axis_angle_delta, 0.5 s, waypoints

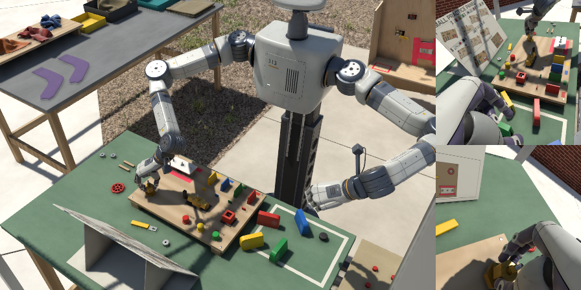R 609 -291 922, 2 -1 -100, 61 -79 3, 21, tips 14 28 124, 24 62 125, 6 65 125, -10 43 55, -22 42 50. L 470 301 1100, -38 -32 -87, -65 76 0, 14, tips 15 -26 125, 15 -67 126, 7 -43 74, -10 -40 66, -21 -39 59. Base. Camera 1294 532 2013, -61 -44 -65, -57 82 -3

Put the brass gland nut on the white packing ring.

right position: 0.1 -0.1 0.0; rotation: -0.01 0.02 -1.00 31.9; gripper: 0.6; thumb: 0.2 1.3 -0.3; index: -0.1 -0.2 0.0; middle: 0.0 -0.6 -0.3; ring: 0.0 0.0 0.0; little: 0.0 0.0 0.0
left position: 0.0 0.0 0.0; gripper: 1.4; thumb: 0.0 0.0 0.0; index: 0.0 0.0 0.0; middle: -0.1 0.0 0.0; ring: 0.0 0.0 0.0; little: 0.0 0.0 0.0
base: 0.0 0.0 0.0
